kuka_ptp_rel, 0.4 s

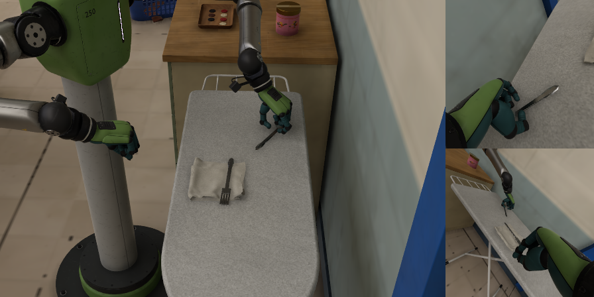R joints 21 94 -31 126 118 -34 -39, 411 -273 1041, 14 21 -97, 55 80 25, 0, tips 9 48 122, 21 46 124, 6 44 68, -10 42 60, -22 40 54. L joints 74 47 -95 104 39 -58 69, 577 183 892, 0 0 -100, -100 7 0, 12, tips 18 -28 107, 18 -66 108, 6 -44 74, -10 -41 66, -21 -39 60. Camera 1206 -1059 1924, -43 65 -62, 84 54 -1

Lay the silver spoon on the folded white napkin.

L: PTP_REL {A1 -1.01, A2 -0.21, A3 -0.14, A4 -0.46, A5 -1.12, A6 0.59, A7 0.50}
